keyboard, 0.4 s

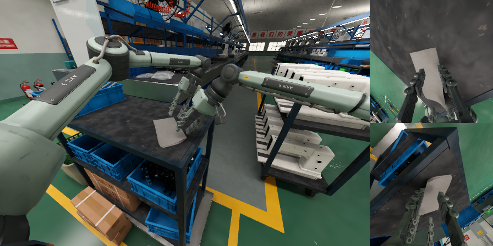R -1 259 401, -54 82 18, -83 -48 -27, 36. L -43 259 534, -46 88 -15, 84 48 27, 36. Camera 1173, 0 51 86, 100 0 0

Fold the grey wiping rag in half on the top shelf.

R> d29 r44 s14 i4 q4 l7 z13 L> d13 r32 s4 i2 e10 l8 z11
